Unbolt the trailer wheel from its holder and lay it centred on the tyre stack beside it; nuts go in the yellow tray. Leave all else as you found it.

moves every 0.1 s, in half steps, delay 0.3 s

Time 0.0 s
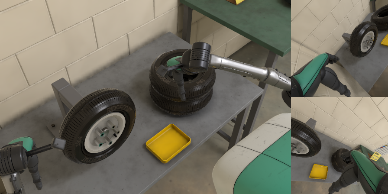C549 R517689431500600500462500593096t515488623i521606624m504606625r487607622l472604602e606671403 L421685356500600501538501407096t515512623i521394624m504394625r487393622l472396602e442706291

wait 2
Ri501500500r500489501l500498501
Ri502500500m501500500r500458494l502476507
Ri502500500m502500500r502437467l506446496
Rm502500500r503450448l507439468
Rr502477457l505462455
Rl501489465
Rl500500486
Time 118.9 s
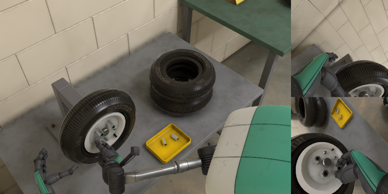C549 R450742410434500575543582537010t516533624i524561625m507556625r490540562l479540556e545731389 L418736395549500587587500451096t515521618i521385619m504385620r487384617l472387596e482741288

R502498500581500407500r499501497l500501498e497512468
R500498500581500407500e512520486
R500498500581500407500e524522509
R500500500583500407500t503511497r500501499l500501499e543530531
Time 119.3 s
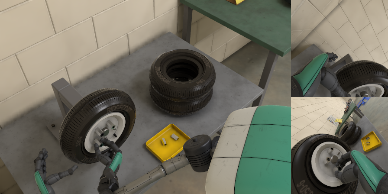C549 R450742410434500575575508565009t514534623i524560625m506557625r491540559l479540553e536723386 L418736394549500587587499451096t515521618i521385619m504385620r487384617l472387596e482741288

R500500500583500405500e558530552
R500498498583500405500
R498498498583498407500r500502499
R498500498583498407500e553460606
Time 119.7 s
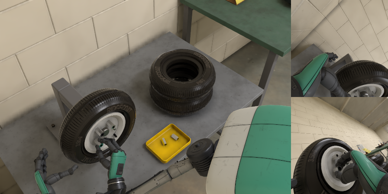C549 R450742410435500576553429546009t514534623i523559625m506557625r490541557l478541552e540728387 L418736395549500587587500451096t515521618i521385619m504385620r487384617l472387596e482741288

R498500498583498405500
R498502498583498405500e549430600
R498502498581498405500
R498502500581498405500e538414573
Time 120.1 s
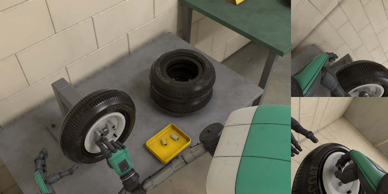C549 R450741410435500576492401493010t515533624i523560625m506556625r490543556l478542551e552726405 L419736395549500587587500451096t515521618i521385619m504385620r487384617l472387596e482741288

R500502500581498405500t502511497m500497499
R500504498560498430500t501505499i499497499m500498500e511430538
R500504498529498463500t500499500i500501500m500501500
R498504500510500488500t500499500
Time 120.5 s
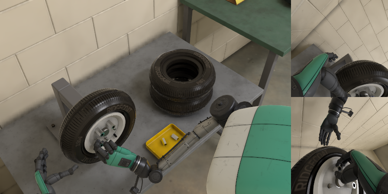C549 R450741410435500576437445446010t514533624i523559625m506556625r490543556l478542551e562711423 L419736395549500587587500451096t515521618i521385619m504385620r487384617l472387596e482741288

R498502500502500496500t501499500i500502500m500502500
R500500500477500525500t501499500i500503500m500502500
R500500502444502562500t501497500i500504500m500504500e495562470
R500500502423502589500t501493500i500507500m500510500r500498504l501498502
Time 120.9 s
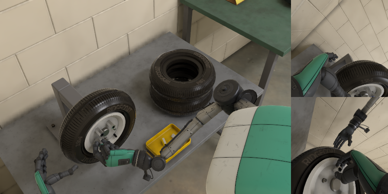C549 R450741410434500576425485435013t514531624i523560625m505558625r490543556l478542551e563702428 L418736394549500587587500451096t515521618i521385619m504385620r487384617l472387596e482741288

R498496500417500597500t501494500m501511499l500499502e466588429
R500496498417500599500t501497500m501507500r500498507l500498505
R500494498415500601500m501501500r500500504e447572402
R502498498415502599500r500500504
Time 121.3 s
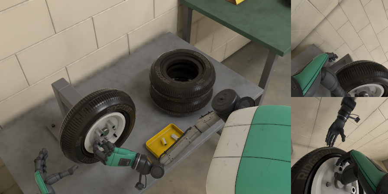C549 R450742410435501576437443447021t514528624i523565625m505563625r490543556l478541552e562712422 L418736395549500587587500451096t515521618i521385619m504385620r487384617l472387596e482741288

R502496498415502599500l501500502e440546388
R504500500415504599500r500500502
R506496504415504599500m499502501r500500502l500500502
R506500502415502597500m499502501l500500502e453498417
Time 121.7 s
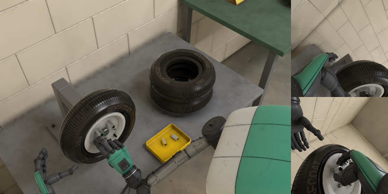C549 R449741410434501575494400496029t515525624i523569625m507569625r490541563l478539557e552727404 L418736395549500587587500451096t515521618i521385619m504385620r487384617l472387596e482741288

R504500500415502595500r500499501e456478451
R502498500415502595500e463472481
R502498498415502595500e478476505
R502498500415502595500e493482526
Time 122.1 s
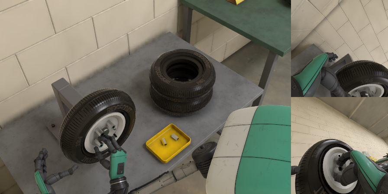C549 R450742410434500575555432548029t515525624i523569625m506569625r490541565l478539559e542731384 L418736395549500587587500451096t515521618i521385619m504385620r487384617l472387596e482741288

R502498500415502593500e505486544
R502500500415500593500e520500549
R500500498415500593500m501499500e547538521
R500500498415500593500t500504500i500496500m501495500e569572480
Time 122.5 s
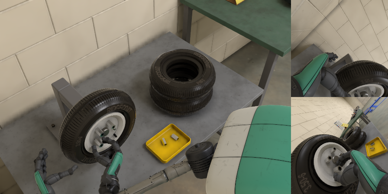C549 R450741410434499575574514565029t515525624i523569625m506569626r490540566l479539559e538726384 L418736395549500587587499451096t515521618i521385619m504385620r487384617l472387596e482741288

R502498502417502593500
R502498504419502595500t500504500i500496500m500494500
R502500504421500595500t500504500i500496500m500494500
R502500502442500568500i500496500m500494500e564538486
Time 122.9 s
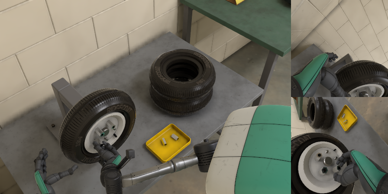C549 R449742410434501575539586533027t515525624i523568625m507568626r490540566l479539559e546732388 L418736395549500587587499451096t515521618i521385619m504385620r487384617l472387596e482741288

R502498500473500533500t500503500i500496500m500494499
Rt499503500i500496500m500499499
R500500500t499504500i500495500
R500500500504498498500t500501500i500499500m499497499
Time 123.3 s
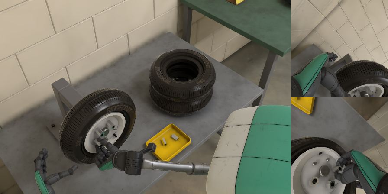C549 R450741410435501576480596482016t516531624i523562625m507561626r490540566l479539559e561743383 L418736395549500587587500451096t515521618i521385619m504385620r487384617l472387596e482741288

R500500500525498473500t501505498i500498498m499494498r500500499l500500499
R500502498554500438500t501509497i499496498m499492497r500500497l501500497e444468514
R498500498575500414500t501510497
R500500496583500405500t499511497i499496499r500500497l501501497e421440523
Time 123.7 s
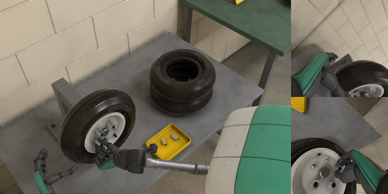C549 R450741410435500576477595480013t515532625i524560626m507561626r490540566l479539559e562743383 L418736395549500587587500451096t515521618i521385619m504385620r487384617l472387596e482741288

R500500496583500403500t498512496r500500497l500500498e419424535
R500500498583502405500t497513496i499495499m500494498l500500498e421416531
R502500500583502405500i499494498r500500497l500500498
R502500500583502405500l500501498
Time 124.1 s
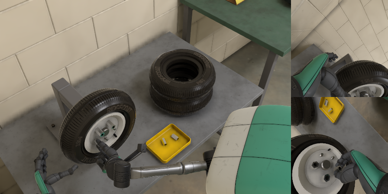C549 R450741410434500575527593525011t518533624i523559625m506558625r490540563l479540556e550735387 L418736395549500587587500451096t515521618i521385619m504385620r487384617l472387596e482741288

R502500500583502405500r500501497l500501498e477492463
R502500500583502405500e495508468
R500500500581500405500t498512496m500493497l500501498e511520484
R500500500581500405500t498512496i499496499r499501498e526526507
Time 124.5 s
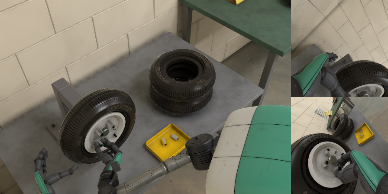C549 R450741410434500575572530563010t517534624i524559625m506558626r490540559l479540554e537723388 L418736395549500587587499451096t515521618i521385619m504385620r487384617l472387596e482741288

R500500500583500407500e541528533
R500502500583500407500e558530552
R500500500583498407500r500502499
R502500500583498405500
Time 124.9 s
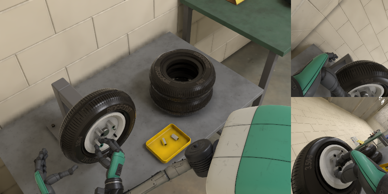C549 R450741410435501576563446555010t516533624i523558625m506558626r490541557l478541552e538726385 L418736395549500587587500451096t515521618i521385619m504385620r487384617l472387596e482741288

R500500500583498405500e557462606
R500502502583498405500
R502502500583498405500e551430600
R504500500583498405500
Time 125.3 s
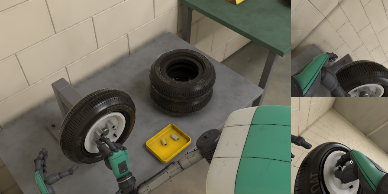C549 R450741410435501576508401508010t515533624i523558625m506559626r490543556l478542551e550729399 L418736395549500587587500451096t515521618i521385619m504385620r487384617l472387596e482741288

R502500498581498405500e540414577
R504500498579498405500
R512500488558498430500e517432539
R521500477527498465500
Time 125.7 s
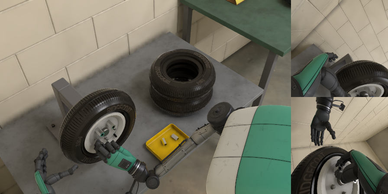C549 R450742410436500576447428455010t515534624i523558625m506559626r490543556l478542551e560716419 L418736395549500587587500451096t515521618i521385619m504385620r487384617l472387596e482741288

R531500467504498492500
R541502463494500502500t499508497i500498499m500494497
R557516482472504513500
R571534516443512526500e552536500
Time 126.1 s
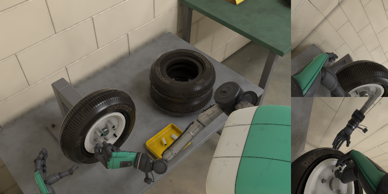C549 R452742407435500576425483436010t515534624i523558625m506559626r490543556l478542551e564704427 L418736395549500587587500451096t515521618i521385619m504385620r487384617l472387596e482741288

R578550548421520539500t499509497e560544496
R578556562415526543500t499511497i499497499m499493497e558544490
R576558570415532545500t499512496i499496499e554544484
R574558572415540545500m499492497e547542482
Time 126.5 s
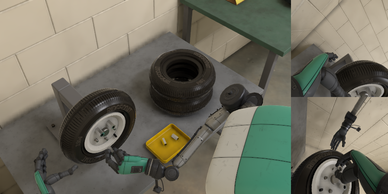C549 R463745405437510577425465443011t515533624i524558625m507559626r490543556l478542551e572708428 L418736395549500587587500451096t515521618i521385619m504385620r487384617l472387596e482741288

R574558572417548545500m500492497e539542479
R574558570419554543500e535536479
R572558572423560540500e529532479
R572558572427564538500e527528481
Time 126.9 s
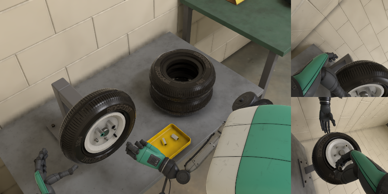C549 R479758418446538575437423493010t514534623i523558625m506559626r490543556l478542551e583717425 L418736395549500587587500451096t515521618i521385619m504385620r487384617l472387596e482741288

R568556566435564532500e523524483
R560548558443560528500e525526477
R548538546455550521500e525530473
R535528533468538513500t501512496e521528473
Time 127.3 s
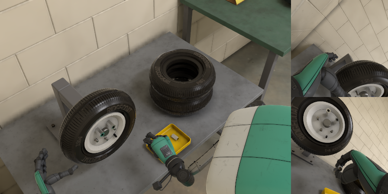C549 R495771432459563566471423556010t514534623i523558625m506560626r490543556l478542551e590723421 L418736395549500587587499451096t515521618i521385619m504385620r487384617l472387596e482741288

R521516519482522507500t501511497e511518482
R508506508492510502500t501507498i499498499m500493497
hold
Rt500508498
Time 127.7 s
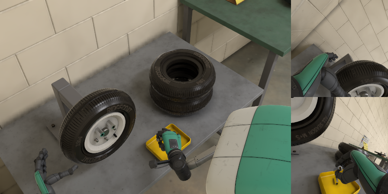C549 R505780441469577555506444583010t514534623i523558625m506560626r490543556l478542551e595728417 L418736395549500587587500451096t515521618i521385619m504385620r487384617l472387596e482741288

Rm499494497
hold
R498498500
R498496502
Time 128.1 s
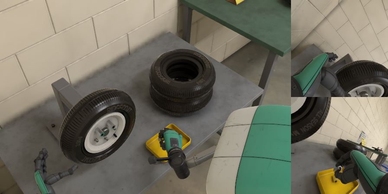C549 R506781442470579554511447584011t515533624i523558625m507559626r490543556l478542551e596729416 L418736395549500587587500451096t515521618i521385619m504385620r487384617l472387596e482741288

hold
hold
hold
R496514504e498512490
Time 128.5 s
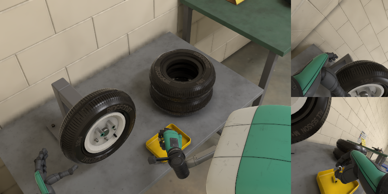C549 R506781442470579554511447584011t515533624i523558625m506559625r490543556l478542551e595729416 L418736395549500587587500451096t515521618i521385619m504385620r487384617l472387596e482741288

R490530508498500498500e495522480
R486548512496500496500
R483554517494500496500e481524475
R483556517494500498500e483524473
R486550514494500498500t500507498i500498499m500496498e483520477
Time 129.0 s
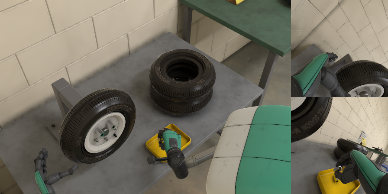C549 R505784443471579553510447584011t515533624i523558625m506559625r490543556l478542551e595731414 L418736395549500587587500451096t515521618i521385619m504385620r487384617l472387596e482741288

R490536510496500498500t500502500i500499500m500498500
R494524506t500499500i500501500m500501500
R496512502t500499500i500502500m500501500
Rt500498500i500502500m500502500
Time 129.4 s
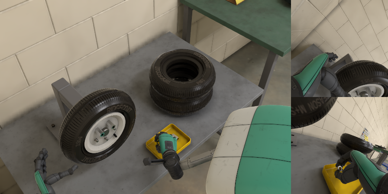C549 R502795446473582550510451586011t515533624i523558625m506559625r490543556l478542551e591736409 L418736395549500587587500451096t515521618i521385619m504385620r487384617l472387596e482741288

Rt500498500i500503500m500502500
Rt500494500i500506500m500507499r500499501l500499501
Rt500494500i500508500m500509499r500499502l500499504
Rt500495500i500507501m500507500r500498506l500499503
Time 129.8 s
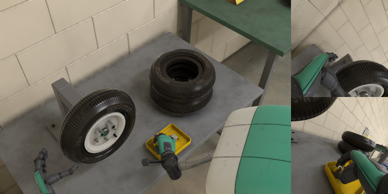C549 R501798447473583549509451587014t515531624i523560625m506561626r490543556l478542551e589737408 L418736395549500587587500451096t515521618i521385619m504385620r487384617l472387596e482741288

Rr500499504l501499505
R500496500r500499507l501499504
R504480496498506504500r500499505l501499504e508506494
R508460490498514512500r500499503e514512486
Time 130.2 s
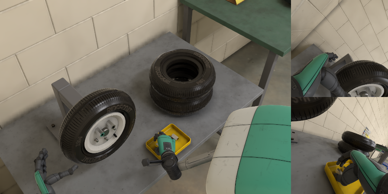C549 R501798447473583549509451587029t515525624i523568625m506569625r490542558l478540554e589737408 L418736395549500587587500451096t515521618i521385619m504385620r487384617l472387596e482741288

R511438484499524518500r500500502e513512484
R509424478499532526500r500500501l500500501e507518474
R495412468499542542500e488538438
R481408457500552558500e463554403
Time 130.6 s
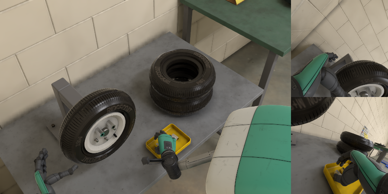C549 R502794446472582550515453587031t515524624i523569626m506570626r490540565l479539559e591738407 L418736395549500587587499451096t515521618i521385619m504385620r487384617l472387596e482741288

R464410451498560572500e434548390
R452416448497562582500e415532401
R444418446493556590500e413514419
R444420446489550594500e422504430
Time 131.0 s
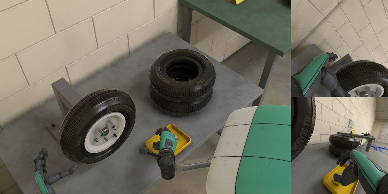C549 R501777440465574557550463578031t515524624i523569626m506570626r490540566l479539560e589744396 L419736395549500587587500451096t515521618i521385619m504385620r487384617l472387596e482741288

R444418448485542599500e436496442
R444420448481534601500e449490470
R446420450477526601500e464488497
R446422452473520601500e476490511
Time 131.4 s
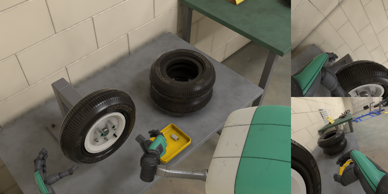C549 R490759430451551571585510551031t515524624i523569626m506570626r490540566l479539560e573748378 L418736395549500587587499451096t515521618i521385619m504385620r487384617l472387596e482741288

R446424454469512603500e486494512
R445428458467506601500e496498506
R447446482465500587500e502498514
R450464508464498571500e503496520
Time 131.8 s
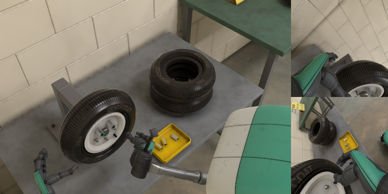C549 R478742420440523577564572528031t515524624i523569626m506570626r490540566l479539560e565746375 L418736395549500587587500451096t515521618i521385619m504385620r487384617l472387596e482741288

R457484527468498551500e502498514
R465496533473498537500e498498504
R477500529483498523500
R485500521488498514500
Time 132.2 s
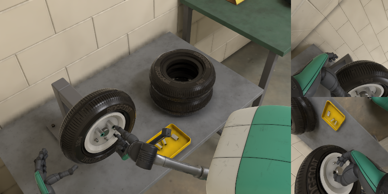C549 R467730416435502576509599505031t515524624i523569626m506570626r490540566l479539560e564746377 L418736394549500587587500451096t515521618i521385619m504385620r487384617l472387596e482741288

R492500510494498508500
hold
hold
hold
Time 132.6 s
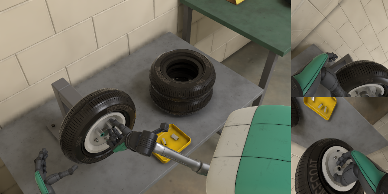C549 R462729422435500576489599491031t515524624i523569626m506570626r490540566l479539560e563745378 L418736395549500587587500451096t515521618i521385619m504385620r487384617l472387596e482741288

R498502502502500498500t500504500i501494500m500496500
R496502504502500496500
R496500504504500496500t500504500i500494499m500496500
R498500502504500496500t500504501i500494500m500496501
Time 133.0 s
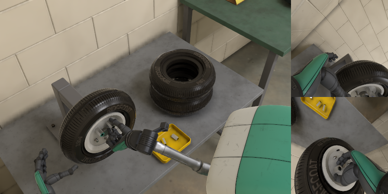C549 R461729422435500576488599490030t515524624i523569626m506569625r490540566l479539560e563745378 L418736395549500587587500451096t515521618i521385619m504385620r487384617l472387596e482741288

R498500502504500496500t500503500i500495500
R498500502504500494500t500504500i500495500m500495500
R498500502514500486500t500506500i500499500m500495500
R498500500521500475500t500505500m500495500
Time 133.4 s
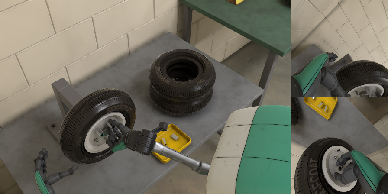C549 R461729422435500576491599492018t515529625i524561626m506563625r490540566l479539560e563745378 L419736395549500587587500451096t515521618i521385619m504385620r487384617l472387596e482741288

R500500500527500471500t500500499m500497500
R500500500527500469500t501511497i498492498m500496498r500500499l500500499e485488523
R500500500527500469500t501519493i498487496m500493496r500500497l501500497
R502500500527500469500t501521493m500492496
